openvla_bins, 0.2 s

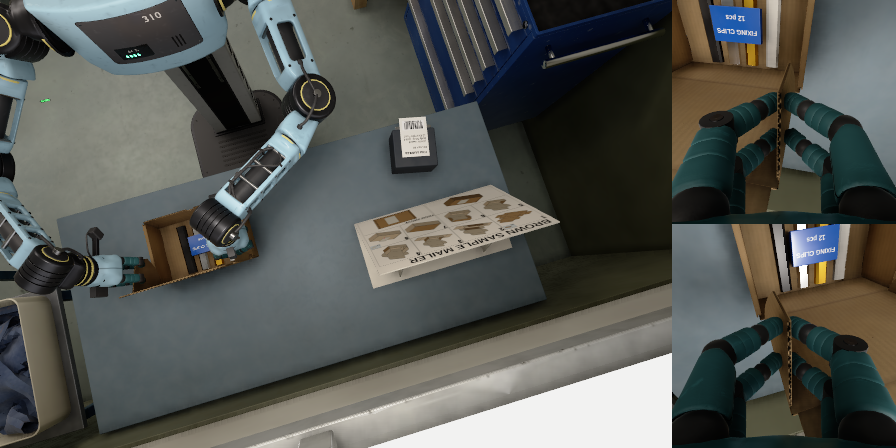R -462 114 891, 24 15 96, 96 -19 -21, 0, tips 18 -7 131, 19 8 131, -19 7 131, -19 -8 131. L -240 50 899, -12 24 96, 93 -31 19, 0, tips 18 6 131, 19 -8 131, -19 -8 131, -19 7 131. Base. Camera 1110, 0 -13 -99

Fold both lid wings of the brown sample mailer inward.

129 128 128 127 129 133 0 128 128 128 128 128 128 128 128 128 128 128 128 127 128 128 126 126 119 1 128 128 128 128 128 128 128 128 128 128 128 128 128 128 128
